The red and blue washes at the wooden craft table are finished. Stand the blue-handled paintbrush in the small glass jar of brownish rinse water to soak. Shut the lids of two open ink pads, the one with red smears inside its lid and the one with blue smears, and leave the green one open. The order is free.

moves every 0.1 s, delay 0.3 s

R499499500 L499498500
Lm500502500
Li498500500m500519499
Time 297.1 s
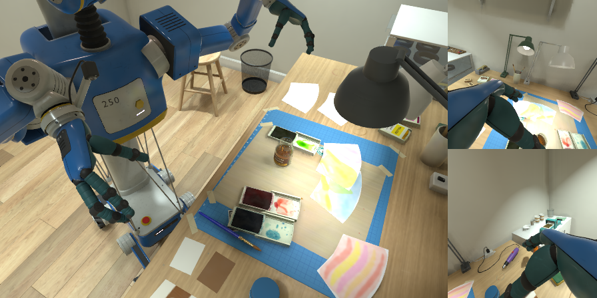C547 R464600324575565496497497400096t515488623i521606624m504606625e358605321 L549609454492566426402482495096t515512623i521394624m504394625e510641534

Li496500500m500544485
Li495500500m501555462
Lm502541456
Li498500500
Lm501504487
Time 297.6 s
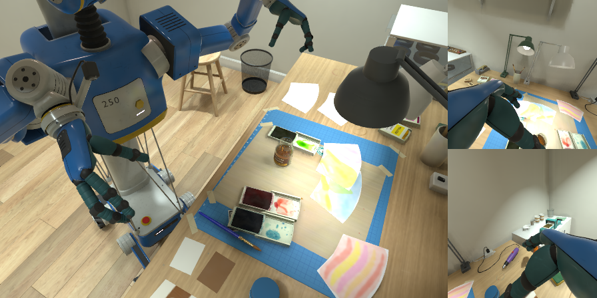C547 R464600324575566496497497400096t515488623i521606624m504606625e359605321 L549609454492566426402482495086t515512623i518395624m504427618e510641534

Lm501501493
Lm500500495
R498496501 L498497501
R498490501e500492500 L498491501e500492500
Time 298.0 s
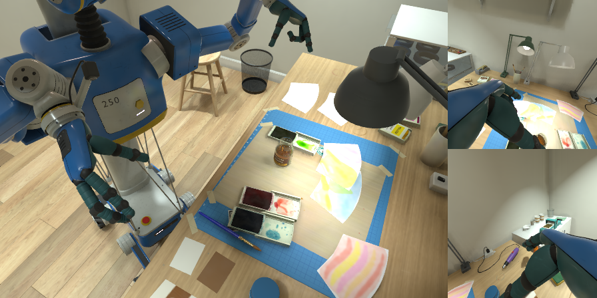C547 R464600324575566496497497400096t515488623i521606624m504606625e359605321 L549609454492566426402482495072t515512623i516395624m506456579e510641534

R498482500e500484500 L498482500e500483500
R498473500e500476500 L498473500e501474500
R498471500e501475500 L498470500e502473499
R498472501e501475500 L499471501e502474499
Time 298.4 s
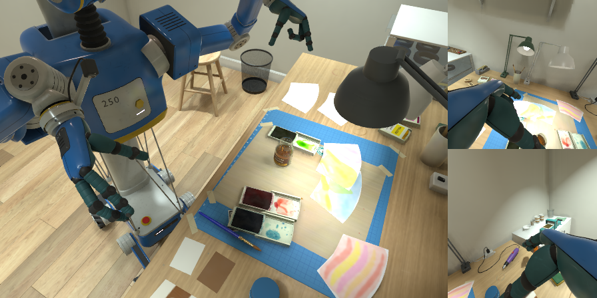C547 R464598324575566496497497400096t515488623i521606624m504606625e359604321 L549607454492566426402482495072t515512623i516395624m506456574e510640534

R499474501e501476500 L499473500e501475499
R499476500e500476500 L499475500e500476500
R499475500e500476500 L498475500e500476500
R498476500e500478500 L498476500e499477500
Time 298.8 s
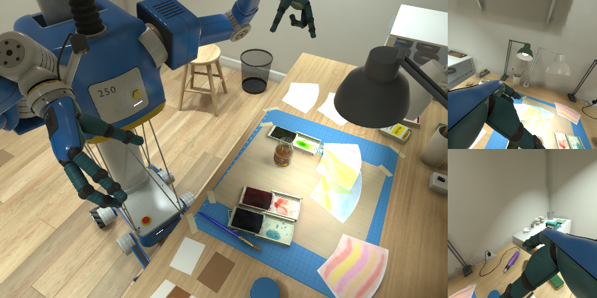C547 R464588324575565496497497400096t515488623i521606624m504606625e359595321 L549597454492566426402482495072t515512623i516395624m506456574e510630533

R498476501e500477500 L498476500e499477500
R498480500e498478500 L499480500e497480501
R499487500e497484500 L499487501
Re499493500
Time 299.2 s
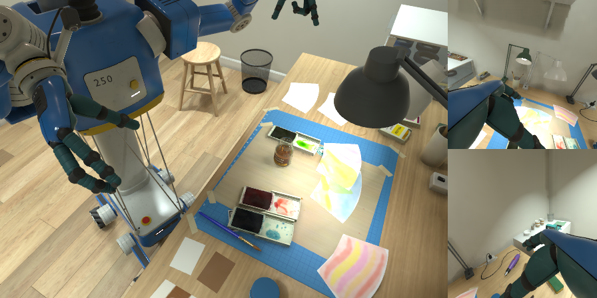C547 R464579324575566496497497400096t515488623i521606624m504606625e359586321 L549588454492566426402482495072t515512623i516395624m506456574e510621533

hold
hold
hold
L498498500
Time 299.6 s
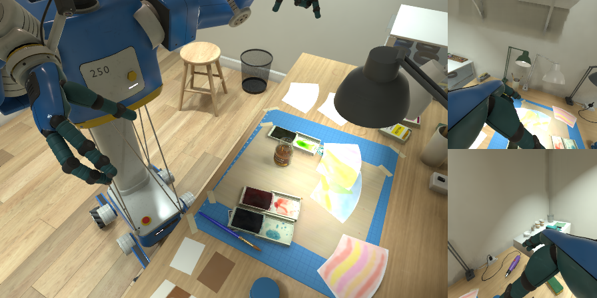C547 R464575324575566496497497400096t515488623i521606624m504606625e358579321 L549584454492566426402482495072t515512623i516395624m506456574e509616534

L499500499t500493502i499506502
L502510495501498501500t500488501i499511501
L507520491501497502500i500512501
L509528487502496503500t500490499i500511497
L510532485503497504500t500491494i500511489
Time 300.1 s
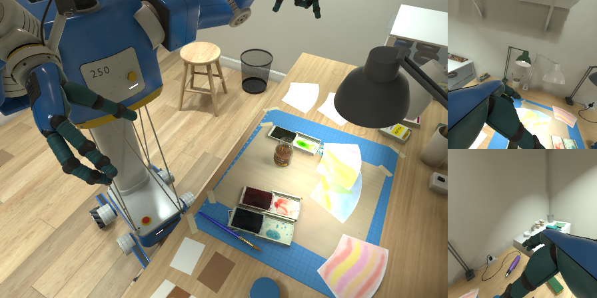C547 R464575324575566496497497400096t515488623i521606624m504606625e358579321 L549584454492566426402482495070t515511623i515396624m506456574e509616534

L510535483504497504500t500488488i501513483
L510536481504497504500t500488484i501511486
L509538478505497503500t501490487i502510492
L508540475506498503500t501488493i501510498
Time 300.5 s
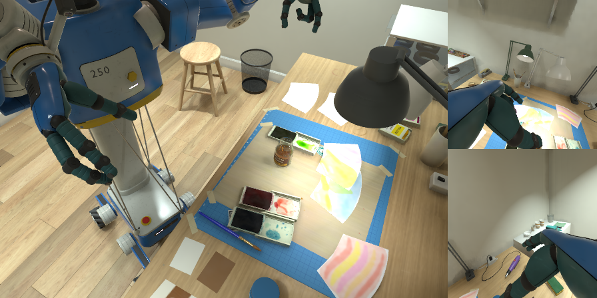C547 R464575324575566496497497400096t515488623i521606624m504606625e358579321 L553594449492568427403479490046t515496623i515413622m506456574e508618534

R498499500 L507543472507499502500t501490497i500505499
L506543471508500502500t501490499i500505500
L504545468509501501500t500499500i500501500e516480491
L503545466509503500500t500500499i501506498m500500498e520473486
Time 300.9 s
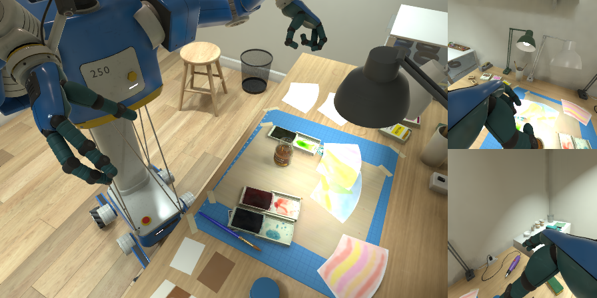C547 R464575324575566496497497400096t515488623i521606624m504606625e359579321 L557610441491572432404475485024t516481607i517428608m506456574e509617534

L501545464510504499500t500501500i500503500m501500500e524470480
L500544462511505499500t500497500m500500501e528476472
L498543461511506497500t500496499i500503499m500500501e529490464
L496542461511507496500t501489496i502511495m500500497e527512458
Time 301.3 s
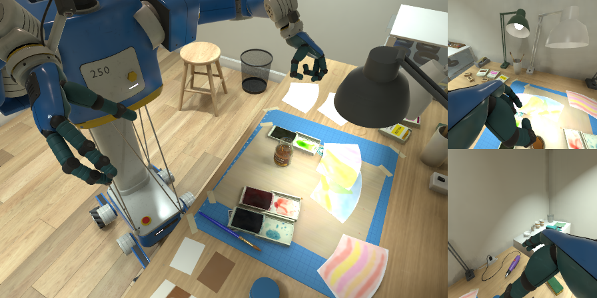C547 R464575324575566496497497400096t515488623i521606624m504606625e358579321 L559627430489579440405474484016t517475606i517432607m506456574e515610530

L494541460512508495500t500498499i500503499m500500499
L492539459512509494500t500502501i499496502m500500501
L490537458512510493500
L489535459511511491500
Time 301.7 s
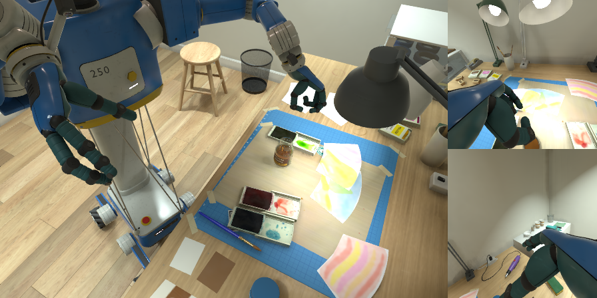C547 R464575324575566496497497400096t515488623i521606624m504606625e358579321 L559645416487588454403479488008t517470605i518438606m506457573e525606518

L488533459511512490500t500501501
L488532460511512489500
L487529462510512489500
L487527464509513489500
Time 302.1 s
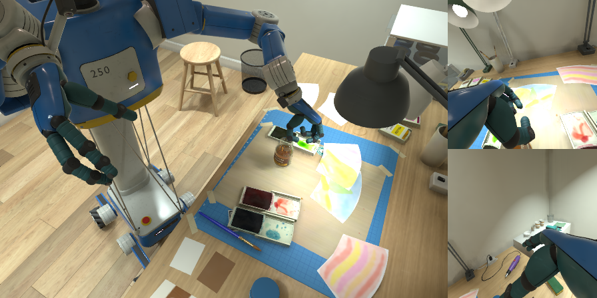C547 R464575324575566496497497400096t515488623i521606624m504606625e358579321 L557661401489595470401488497011t517471606i517434607m506457574e532619499

L487525465509513488500
L487523468508513488500
L487520471507512488500
L489516475505510490500
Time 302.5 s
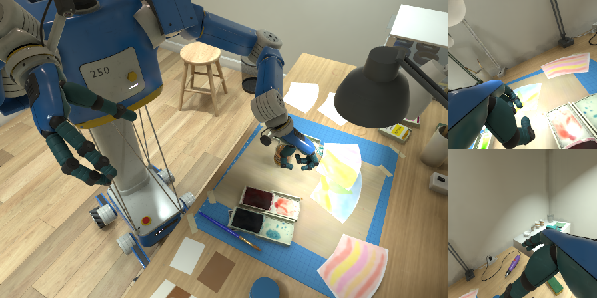C547 R464575324575566496497497400096t515488623i521606624m504606625e358579321 L553673387499599485401501513012t517472607i517434608m506457574e533628482

L493509484503507493500e498503482
L497504493
hold
L499499501500500500500
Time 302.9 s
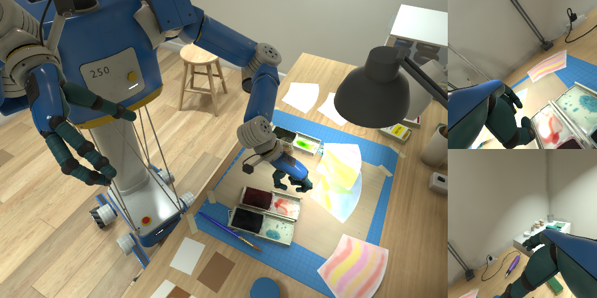C547 R464575324575566496497497400096t515488623i521606624m504606625e358579321 L549681375512599494405513529012t517472607i517434608m506457574e531633469

hold
hold
hold
hold
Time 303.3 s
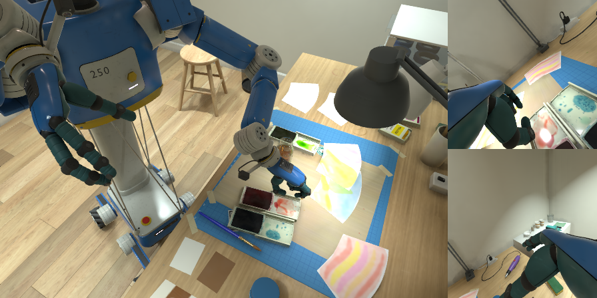C547 R464575324575565496497497400096t515488623i521606624m504606625e358579321 L549683373515599495407516532012t517472607i517434608m506457574e531633467

hold
L500498502
hold
L499498502
L499498501
hold
Lt500499500i500501500
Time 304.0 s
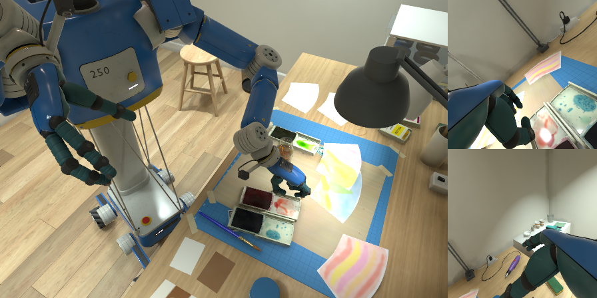C547 R464575324575565496497497400096t515488623i521606624m504606625e358579321 L549683373515599495407516532012t517472607i517434608m506457574e531632467

L506506499501499504500t500498499
L515517497503498509500t501495498i501504498m500500498
L522526494504497513500t500498499i500502499m500500499
R500499501 L524528493504498514500t501494498i501506498m500500498
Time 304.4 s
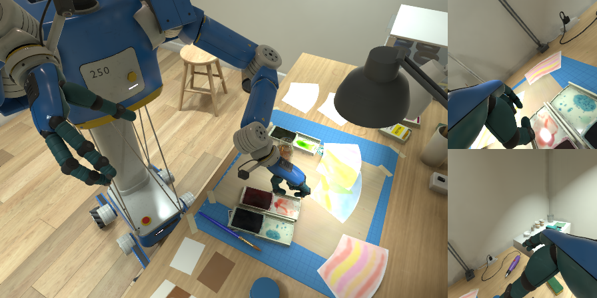C547 R464575324575565496497497400096t515488623i521606624m504606625e358579321 L549682373515599495407516532011t517471606i517434608m506457574e531632467

L520525495503498512500t500501501i500499501m500500501
L512520498502499507500t500498499i500503499m500499500
L505515499501499503500t500503501i500499501m500500502
L501512500t500502501i500499501
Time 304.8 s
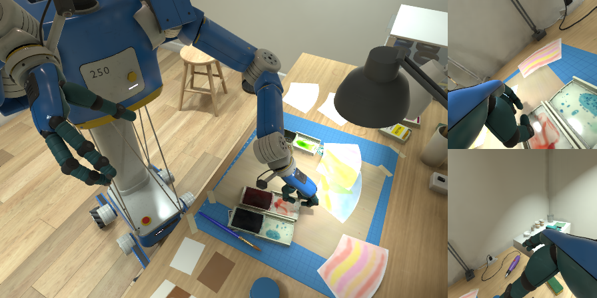C547 R464575324575566496497497400096t515488623i521606624m504606625e358579321 L556693371498600501404498529004t518467605i518439606m506457573e530634463

L500508501
hold
hold
Lt500499500i500500501
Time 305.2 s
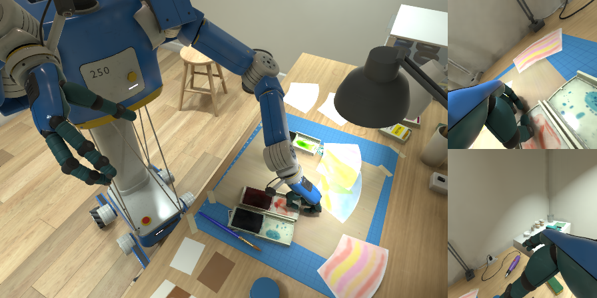C547 R464575324575565496497497400096t515488623i521606624m504606625e358579321 L558699371493600502404493528007t518469606i518438607m506457574e529635460

Li500501500
L500498501t500497499i500502499m500500497
Lt500497499i500503499
Lt500497499m500500497
Li500502500m500500497
Lt500498501i500503501m500500503
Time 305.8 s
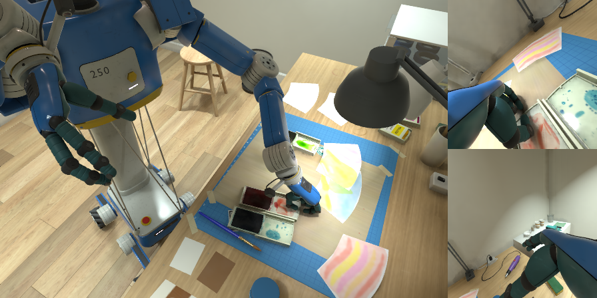C547 R464575324575565496497497400096t515488623i521606624m504606625e358579321 L558699371494600502404493528005t518467606i518439607m506457573e528636460

Lt500498501i500503501
Lt500498501i501504501
Lt500502500i501505500
Li501505500
Lt500501500i499500500
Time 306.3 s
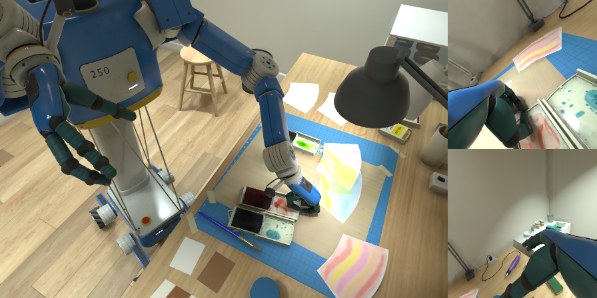C547 R464575324575565496497497400096t515488623i521606624m504606625e358579321 L558699371494600502404493528000t518464606i518442608m507457573e528636460

Lt500497499i500501499m500500499
Lt500496500i500502500m499500500
Lt500495500
hold
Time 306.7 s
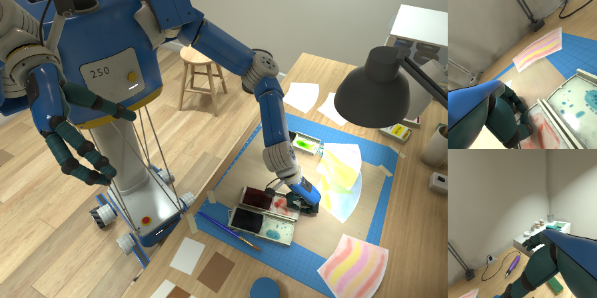C547 R464575324575565496497497400096t515488623i521606624m504606625e358579321 L558699371494600502404493528000t518466606i519447608m506457574e528636460

Lt500501500
Lt500499499i500503498m501500499
Li501504497m501500497
Lt500497499
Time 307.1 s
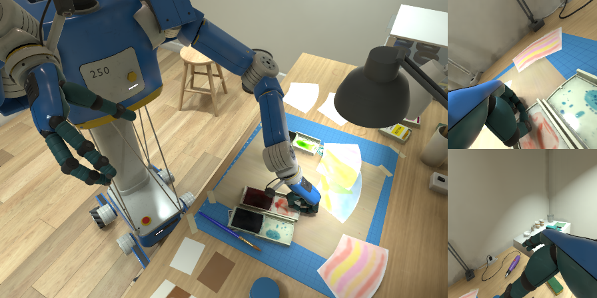C547 R464575324575565496497497400096t515488623i521606624m504606625e358579321 L558699371494600502404493528000t518462606i519448608m506457574e528636460

Lm500500497
Lm500500497
L499496500499500499500m500500497
L499491501499501497500m500500497
L498486501498501493500e504495505
L497481502497502489500t501497498i500503499m500500497
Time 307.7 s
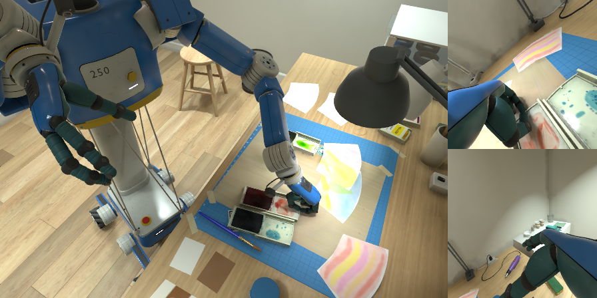C547 R464575324575565496497497400096t515488623i521606624m504606625e358579321 L558699371494600502404493528000t518462606i520448608m507457570e528636460

L495477502495502485500
L492474503494502483500
L488472504493502481500m500499499
L484471505493503480500
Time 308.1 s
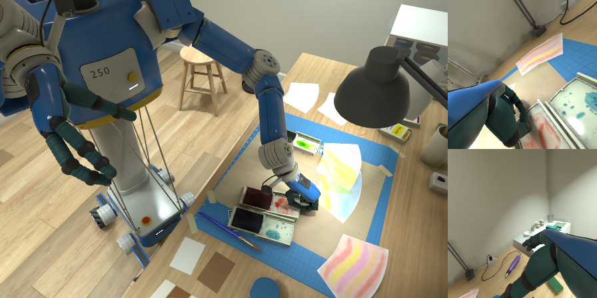C547 R464575324575566496497497400096t515488623i521606624m504606625e358579321 L558695371502600500404502529000t518462606i520449607m507457567e530634462

L480472507493503480500
L477475508493503480500
L474479509492503480500e497504506
L471483510492503479500e496507504
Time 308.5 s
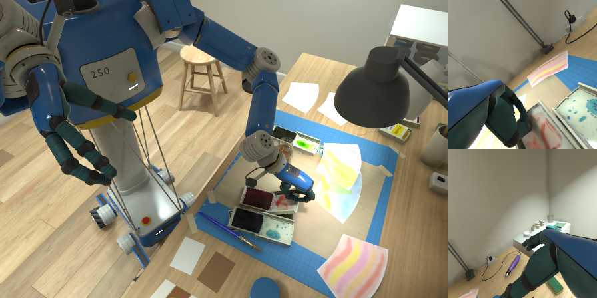C547 R464575324575565496497497400096t515488623i521606624m504606625e358579321 L555685372525596491409527531000t518462606i519449608m507456565e530634467

L469486510492503479500e494510502
L467491511492502480500e491515500
L468496511492502480500e490516498
L467501511491503480500
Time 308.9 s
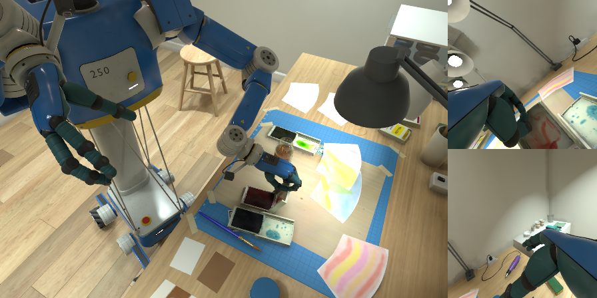C547 R464575324575565496497497400096t515488623i521606624m504606625e358579321 L547676374549585481421553531000t518462606i519449607m507456565e529636471

L470505510492502483500
L472507509494501488500t500495498e482524501
L475508508t500498499i500501500e479525506
L478512507501500501500t500501500i500501500e478525511
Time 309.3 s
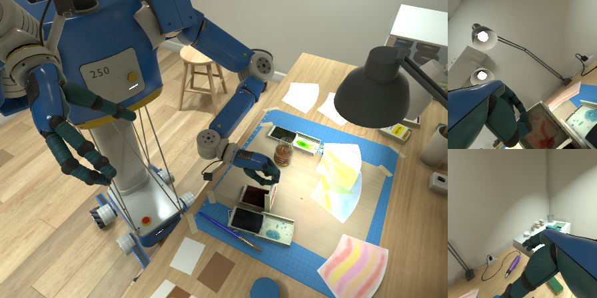C547 R464575324575565496497497400096t515488623i521606624m504606625e358579321 L535674378569566470439575526000t518462606i519450607m507456565e526642471

L481514506504500506500t500503500i500498500e482519510
L485515505505500509500t500505500i499496500
L487514505505500510500t500502500i499495500m500500501
L488515504505500510500t499509500i498486501m500499503
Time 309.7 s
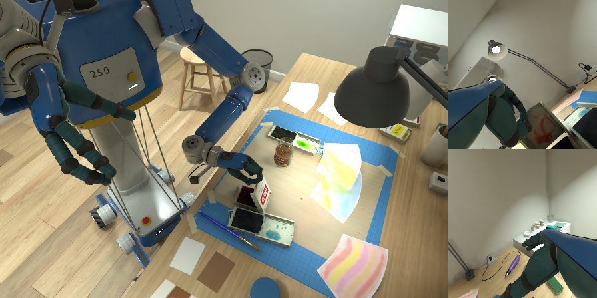C547 R463575324576565496497497400096t515488623i521606624m504606625e358579321 L525677380574558467447582523000t518463607i519449607m507456565e519650472

L487510504504500511500t500506501m500500504
L486503505505500511500i499492500m500500504
L487497505504500510500t500501500m500501506
Lt500500499
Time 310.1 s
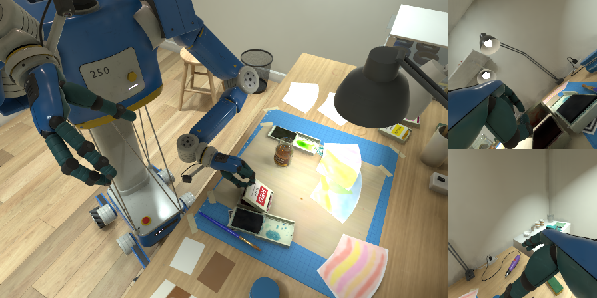C547 R464575324575565496497497400096t515488623i521606624m504606625e358579321 L520683382567568471438573528003t518467607i518443607m507456566e515655474

Lm499500504
hold
hold
hold
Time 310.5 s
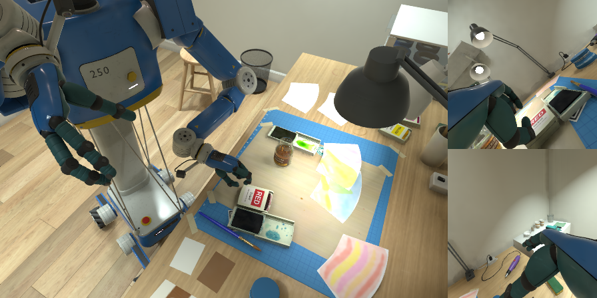C547 R463575324575565496497497400096t515488623i521606624m504606625e358579321 L515684383558577474429563531011t518472607i517435607m507456572e513656475

L513493487502499506500
L527487473505497512500e511490479
L536486463507496517500e513487471
L535491463507496518500e510487470
